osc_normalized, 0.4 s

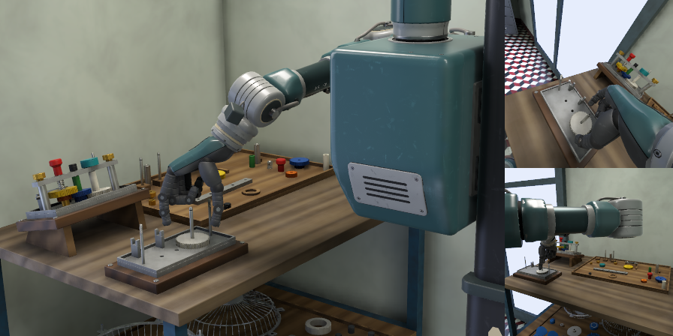R 447 29 69, -12 21 -97, 86 52 1, 44, tips 15 5 124, 15 86 126, 7 43 74, -10 40 64, -22 40 58. Camera -471 956 518, 62 -74 -27, -77 -64 -3

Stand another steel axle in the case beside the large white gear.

[-0.003, 0.014, 0.253, 0.000, 0.000, 0.000, 0.13, 0.000, 0.000, 0.000, 0.000, 0.000, 0.000, 0.000, 0.000, 0.000, 0.000, 0.001, 0.007, 0.004, -0.007, 0.012]
